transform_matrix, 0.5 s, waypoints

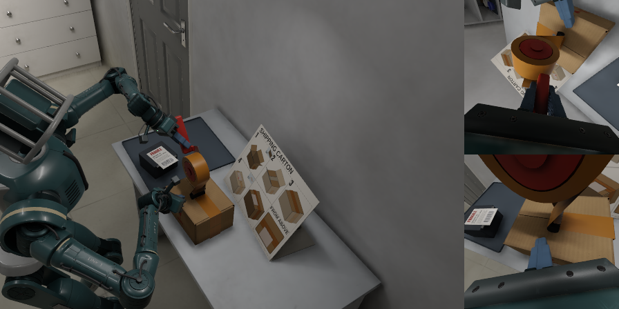R 462 5 140, 51 56 -66, 74 -67 0, 0. L 495 96 314, 67 -26 -70, -30 76 -57, 22. Base. Camera 368 -988 1327, 19 69 -70, 98 -22 5
right matrix: 0.440 0.739 0.511 0.462 0.487 -0.674 0.555 0.005 0.755 0.005 -0.656 0.140; gripper: 0.000
left matrix: -0.682 -0.303 0.666 0.495 -0.593 0.763 -0.259 0.096 -0.429 -0.571 -0.699 0.314; gripper: 0.022
base: 0.000 0.000 0.000

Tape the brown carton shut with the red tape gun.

right matrix: 0.451 0.737 0.504 0.462 0.493 -0.676 0.547 0.005 0.744 0.002 -0.669 0.132
left matrix: -0.661 -0.281 0.696 0.476 -0.648 0.681 -0.340 0.147 -0.378 -0.676 -0.633 0.294; gripper: 0.000
